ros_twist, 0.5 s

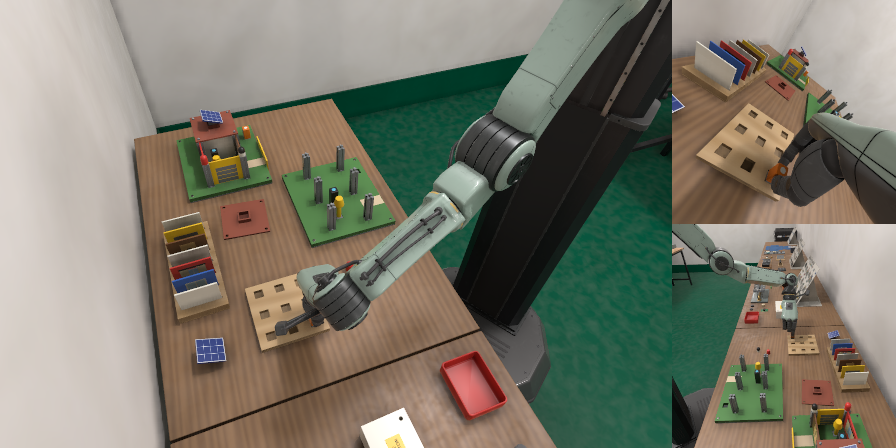R 568 -230 853, 0 0 -100, -58 -81 0, 4, tips 19 39 148, 21 72 150, 8 52 85, -13 48 75. Base. Camera 914 95 1675, -52 -41 -75, -63 78 1

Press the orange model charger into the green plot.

twist: {linear: {x: -0.038, y: -0.020, z: 0.130}, angular: {x: 0.00, y: 0.00, z: 0.00}}
gripper: {position: 0.000}
thumb: {thumb_x: 0.000, thumb_y: 0.000, thumb_z: 0.000}
index: {index_x: 0.000, index_y: 0.000, index_z: 0.000}
middle: {middle_x: 0.000, middle_y: -0.001, middle_z: -0.012}
ring: {ring_x: 0.000, ring_y: 0.003, ring_z: -0.010}
cmd_vel: {linear: {x: 0.000, y: 0.000}, angular: {z: 0.000}}
